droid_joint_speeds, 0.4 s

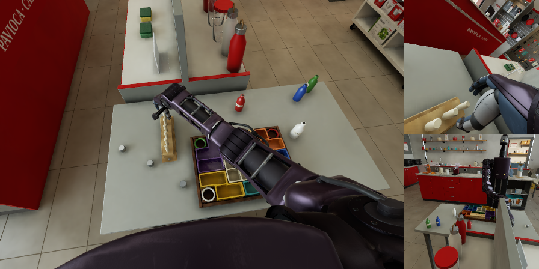R joints 41 -2 -45 58 21 -53 9, 578 76 83, 0 -1 -100, 86 51 0, 56, tips 13 5 104, 20 74 105, 5 74 105, -8 34 55, -18 33 50. Torso joints 846. Base. Camera 116 -11 699, 48 -7 -88, -15 -99 0

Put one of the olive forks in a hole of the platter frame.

[0.02, 0.02, -0.09, -0.07, 0.05, 0.09, 0.04, 0.66, 0.000, 0.032, -0.003, -0.002, -0.019, -0.003, 0.000, -0.018, -0.002, 0.000, 0.000, 0.000, 0.000, 0.000, 0.000, 0.001, 0.000, 0.000, 0.000]
